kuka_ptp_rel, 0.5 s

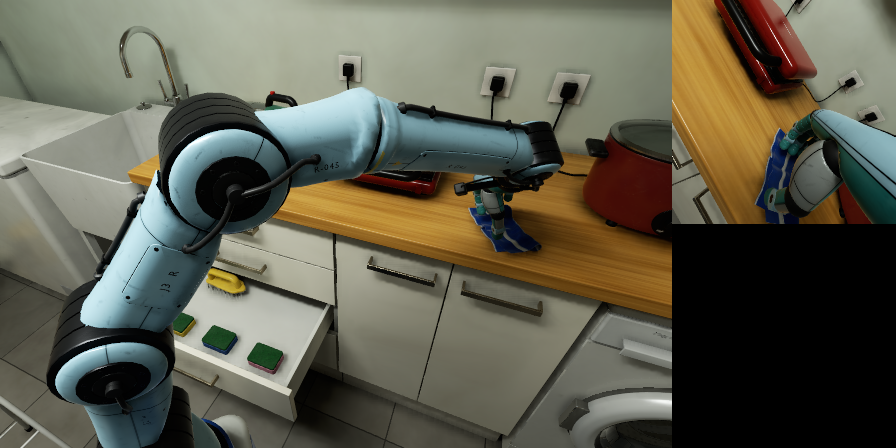R joints 89 11 20 76 39 49 -90, 365 -726 535, -8 -25 -96, 92 -40 3, 64, tips 17 15 148, 25 96 149, 5 97 149, -15 98 144, -33 100 130. Camera -63 -197 1000, 73 -29 -62, -38 -92 -2

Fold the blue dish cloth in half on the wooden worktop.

PTP_REL {A1 0.16, A2 0.77, A3 0.89, A4 -0.13, A5 1.55, A6 0.00, A7 -3.39}
